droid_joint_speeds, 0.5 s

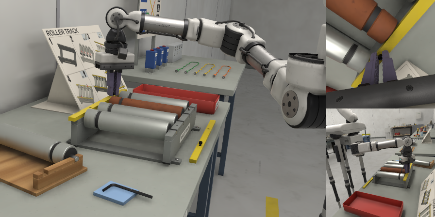R joints 60 106 -89 80 -75 94 61, 791 -186 100, 1 -1 -100, 65 76 0, 9. Torso joints 528. Base. Camera 353 880 377, 24 -93 -27, -96 -27 9

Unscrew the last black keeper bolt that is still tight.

[0.00, -0.10, 0.12, 0.00, -0.11, 0.09, -2.07, 1.00, 0.000, 0.000, 0.000, 0.000]
